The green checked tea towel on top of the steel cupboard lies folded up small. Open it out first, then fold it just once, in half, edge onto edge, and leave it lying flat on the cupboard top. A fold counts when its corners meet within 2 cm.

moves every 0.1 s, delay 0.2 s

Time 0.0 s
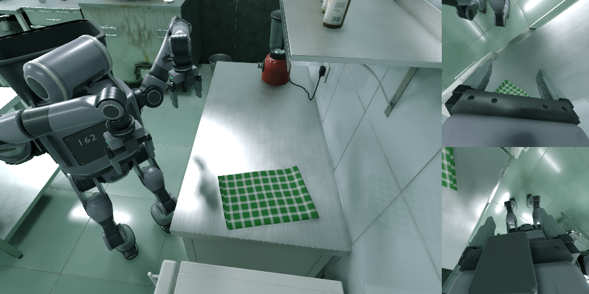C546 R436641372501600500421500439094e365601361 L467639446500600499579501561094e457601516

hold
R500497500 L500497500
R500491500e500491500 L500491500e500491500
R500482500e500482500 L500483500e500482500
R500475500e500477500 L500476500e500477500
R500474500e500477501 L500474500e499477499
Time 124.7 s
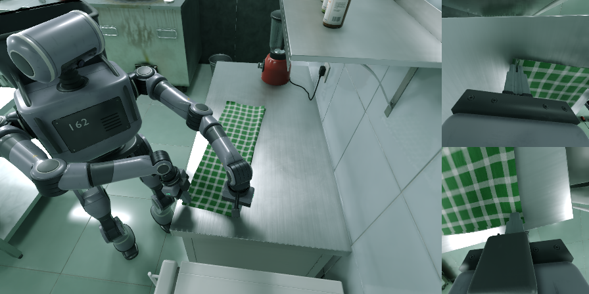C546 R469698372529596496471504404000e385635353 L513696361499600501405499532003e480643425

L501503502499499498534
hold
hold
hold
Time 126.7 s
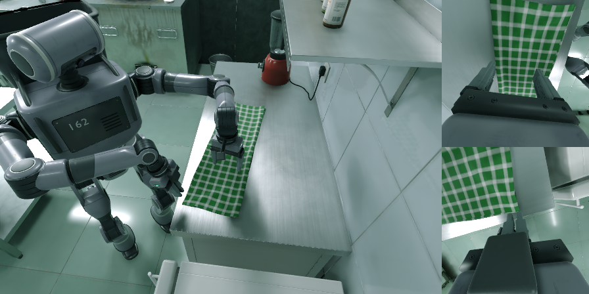C546 R463680370533594496472506404039e378625345 L504668398502600499408502539080e498634467

R491488497500500499532e492495493 L488489555500504502500
R492488497e492492494 L489491556500505501500
R492488498 L490492557501505501500
R491490498 L492494557501505501500
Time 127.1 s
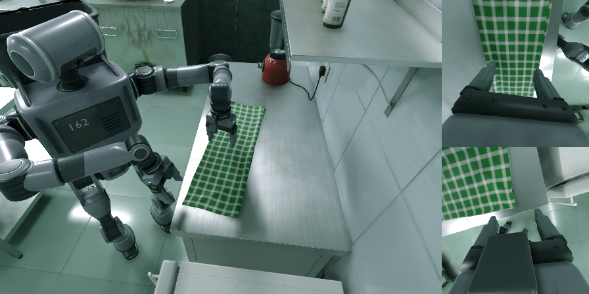C546 R459675368535594496472506404081e374622342 L499663421501600499411502545080e496631490

R491490497 L493495556500504501500
R492490497 L494495557500504501500
R492491498 L494496557501504501500
R492491499 L495496558501505501500
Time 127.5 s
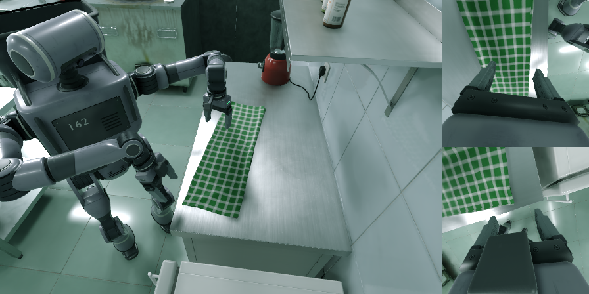C546 R456671367534594496472506404081e371619340 L496661445501600499414501550080e487632512

R492491498 L496497558500505500500
R492492499 L497498557500504500500e452499543
R491493498 L497499556501504501500e448489539
R492494498 L498498549501504501500e451483530
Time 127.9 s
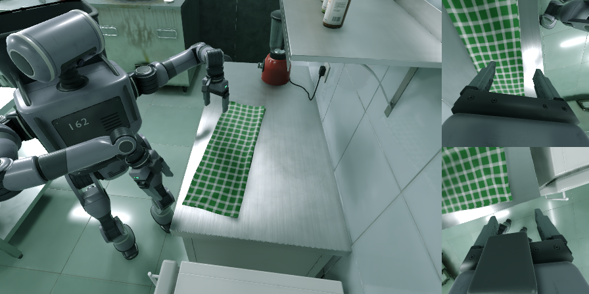C546 R452667367534594496472506404081e368617338 L494660469501600498417502556080e470632532

R494495499 L499498542501503500500e456482522
R496497500 L500500531500502500500e466485514
R498498500 L500500520e477485507
L500500509e488490503
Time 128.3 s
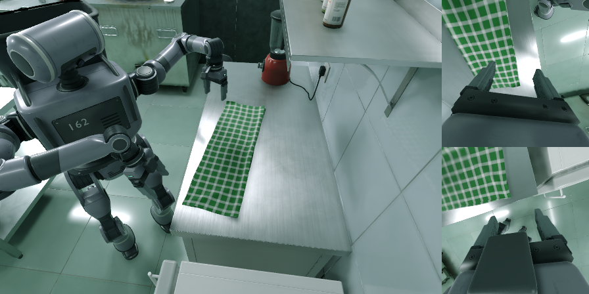C546 R450665367534594496472506404081e366616337 L494659487500600499420501560080e451625542

hold
hold
R500500500
hold
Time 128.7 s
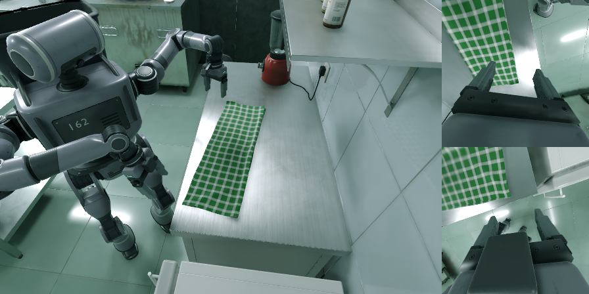C546 R450665366534594496472506404081e365616337 L494659489500600499420501560080e448623543

hold
hold
hold
hold
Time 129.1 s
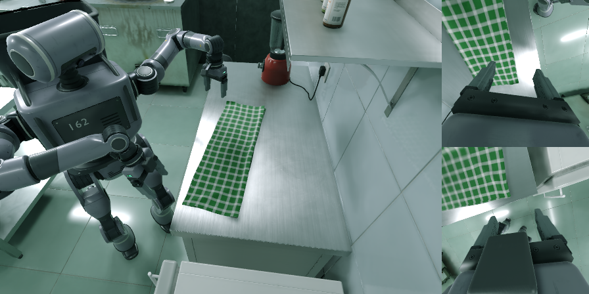C546 R449665366534594496472506404081e365616337 L494659489500600499420501560080e448623543

hold
hold
hold
hold
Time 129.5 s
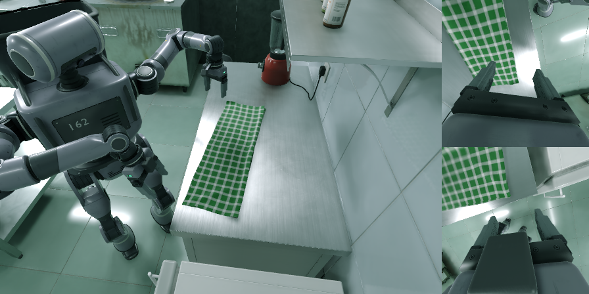C546 R449665366534594496472506404081e365616337 L494659489500600499420501560080e448623543

done
